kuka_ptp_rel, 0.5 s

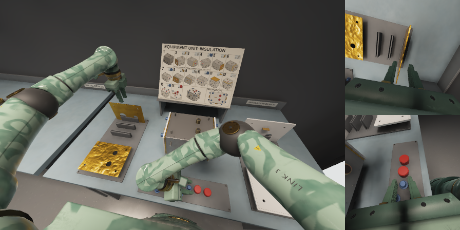R joints 79 -19 -127 89 132 -130 62, 261 -33 19, 13 -70 -70, -98 -18 0, 28. L joints 81 41 -66 61 115 -120 -33, 581 374 188, 1 0 -100, 100 0 1, 30. Torso joints 391. Base. Camera 128 15 574, 69 12 -71, 18 -98 0

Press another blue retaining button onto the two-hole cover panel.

R: PTP_REL {A1 0.05, A2 -0.04, A3 -0.04, A4 -0.15, A5 0.15, A6 -0.01, A7 -0.15}
R: GRIP(0.0)
